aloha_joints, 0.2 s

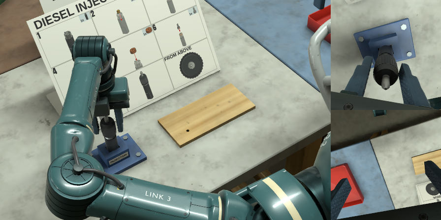R joints 144 31 -91 88 -42 115 -112, 327 -132 367, 0 0 -100, 0 100 0, 110. L joints 121 56 -114 91 -73 92 7, 481 332 112, 0 0 -100, -42 -91 0, 41. Torso joints 257. Base. Camera -317 545 978, 64 -28 -71, -47 -88 -7
[2.113, 0.970, -1.990, 1.584, -1.273, 1.608, 0.123, 0.37, 2.506, 0.542, -1.594, 1.533, -0.729, 2.012, -1.960, 1.00, 0.257, 0.000, 0.000, 0.000]

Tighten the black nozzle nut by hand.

[2.122, 0.968, -2.003, 1.584, -1.267, 1.603, 0.550, 0.37, 2.506, 0.542, -1.593, 1.534, -0.729, 2.011, -1.959, 1.00, 0.257, 0.000, 0.000, 0.000]
